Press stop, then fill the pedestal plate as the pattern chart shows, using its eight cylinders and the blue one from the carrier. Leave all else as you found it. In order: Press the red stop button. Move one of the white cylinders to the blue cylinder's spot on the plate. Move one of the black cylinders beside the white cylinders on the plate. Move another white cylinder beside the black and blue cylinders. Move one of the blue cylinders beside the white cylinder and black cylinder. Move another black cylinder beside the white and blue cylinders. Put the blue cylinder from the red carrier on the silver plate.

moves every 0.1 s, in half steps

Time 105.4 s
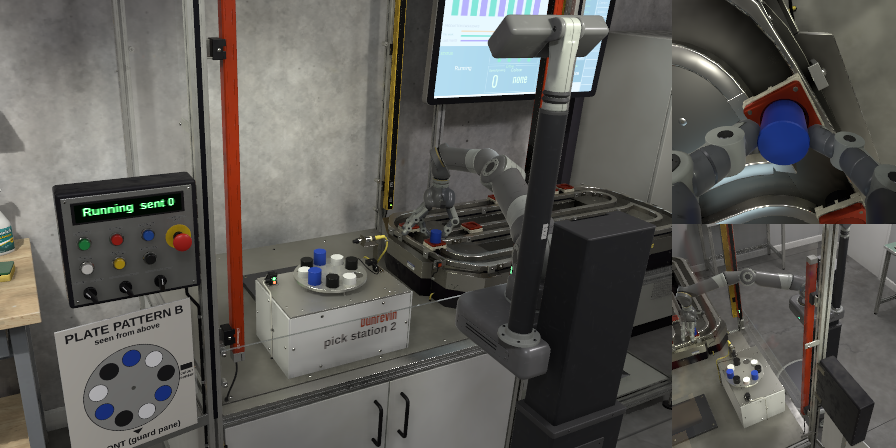C522 R597718779500600500400500508035t500470676i530613666m500528678r470611668e623636684

Ri500492505r500492505
R500494500i500492505
R500482500i500492505r500494504
R500472500i500492504r500495503
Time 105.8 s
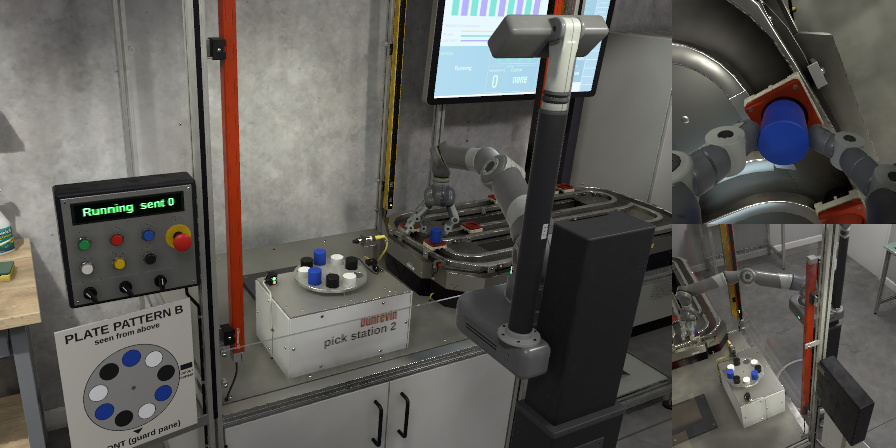C522 R597715779500600500400500508035t500470676i530604672m500528678r470604673e623635684

R500466500
R497462497i500496502r500499500
R493460491i500496502r500499500
R487460484
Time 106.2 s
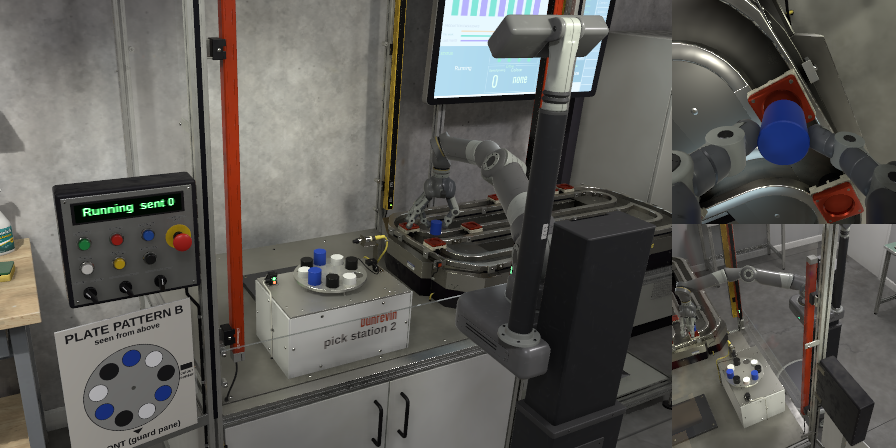C522 R596707778500600500400500508035t500470676i530597675m500528678r470601674e623631683

R479460477r500497501
R472464472
R467464468i500499500r500496502e510460487
R465464463r500496502
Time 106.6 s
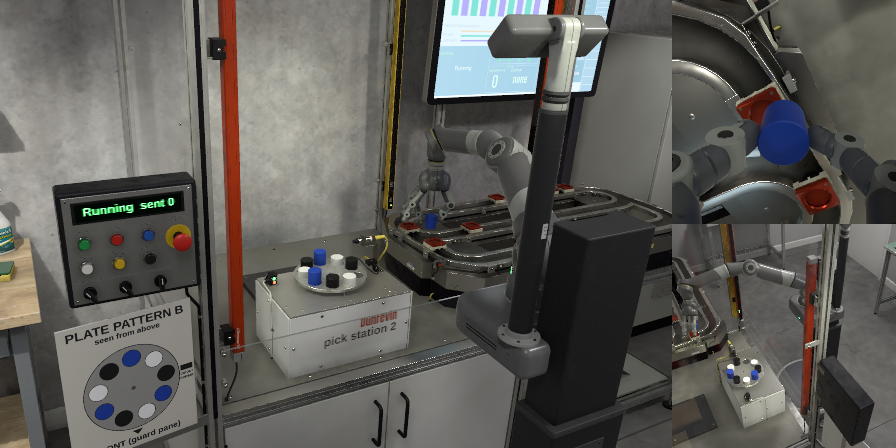C522 R589699771500600500400500508035t500470676i530595676m500528678r470597675e625621680

R467462459
R462458455
R459456456
R459456456
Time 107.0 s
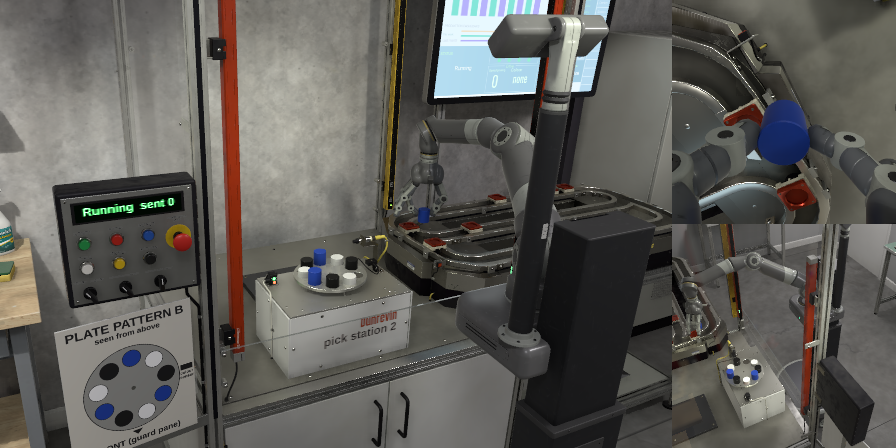C522 R581690762500600501400500508035t500470676i530595676m500528678r470595677e625610675

R457456455
R457456455
R455456455
R455458455
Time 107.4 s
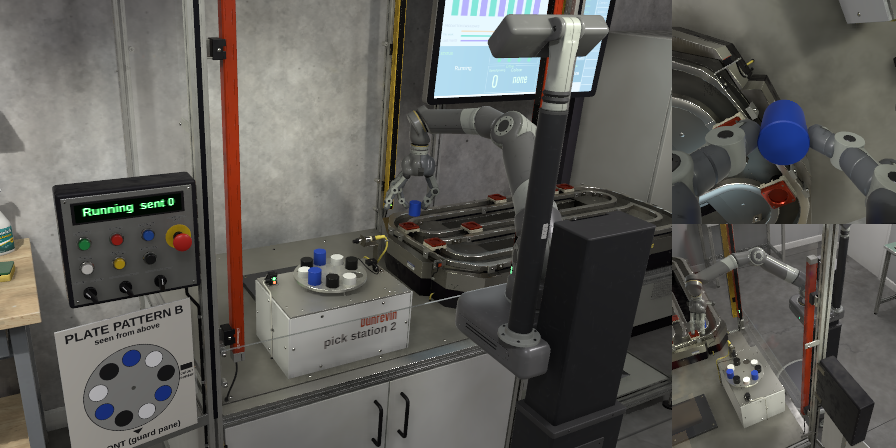C522 R571680752500600500400500508035t500470676i530595676m500528678r470595677e623601669

R456458453
R458466449e496472477
R458480443
R459492441
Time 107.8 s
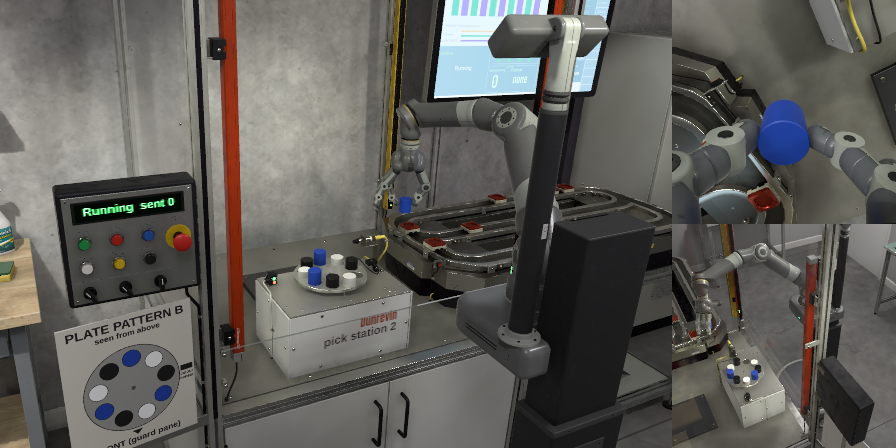C522 R561675740500600500400500508035t500470676i530595676m500528678r470595677e622594663

R457494438
R458494437
R458494437
R456496436
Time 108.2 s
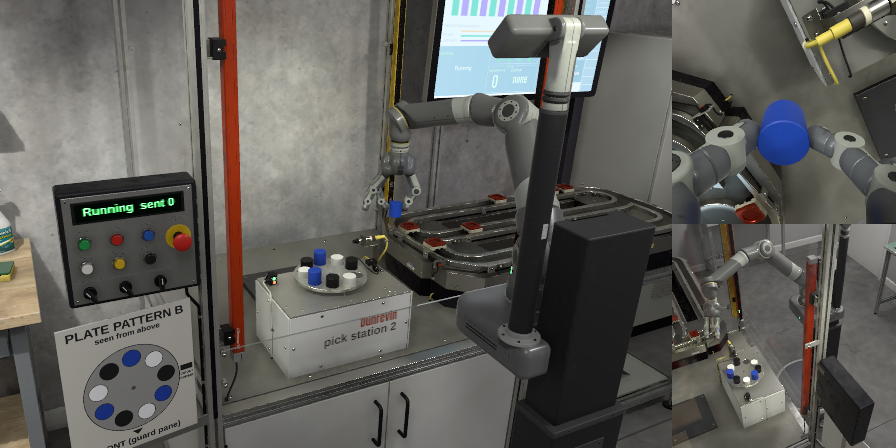C522 R552674726500600500400500508035t500470676i530595676m500528678r470595677e620588658

R454498435e495484481
R456500436
R460498437
R458498437
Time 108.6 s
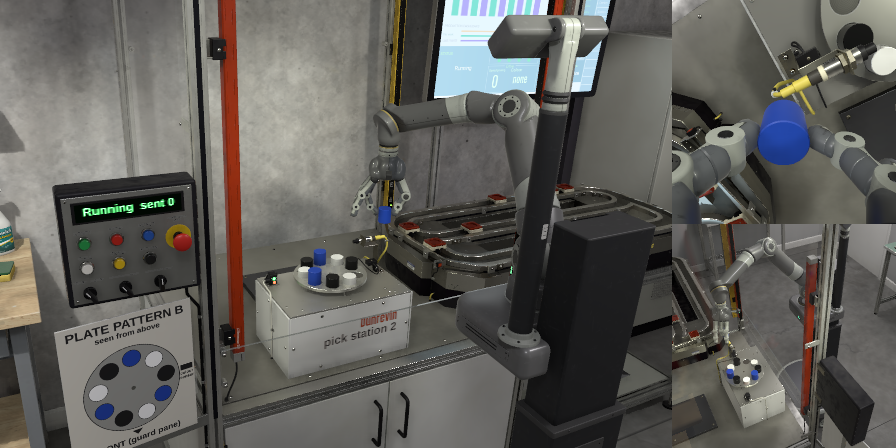C522 R542673712500600500400500508035t500470676i530595676m500528678r470595677e618584653

R456498438
R456500438
R457496438
R458502437
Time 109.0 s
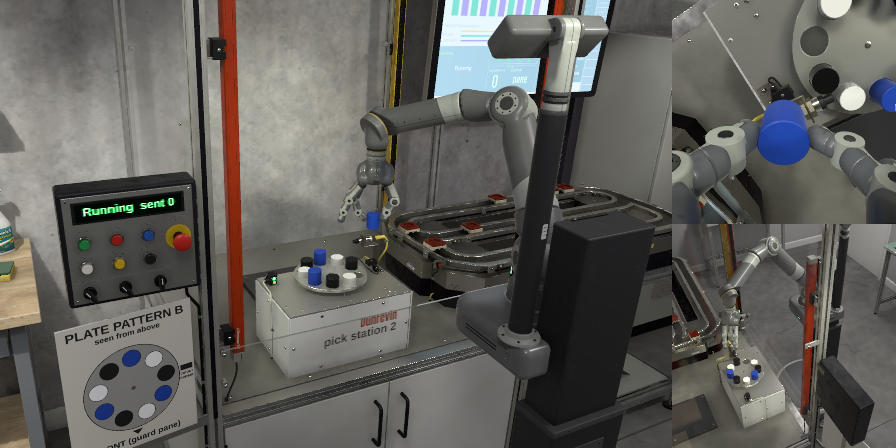C522 R532673699500600500400500508035t500470676i530595676m500528678r470595677e614581649

R457514440
R459528445e483504504
R466538455
R474546468
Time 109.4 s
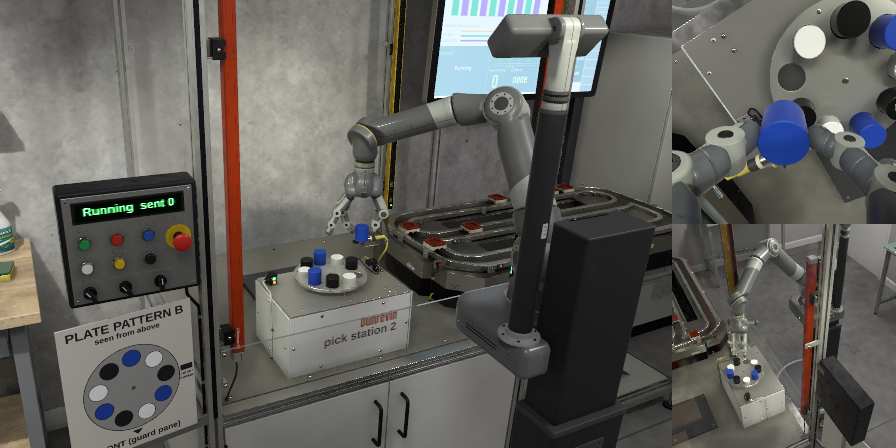C522 R524680687501600500400501508035t500470676i530595676m500528678r470595677e610582648

R483552478
R490554487
R496552494
R499548497
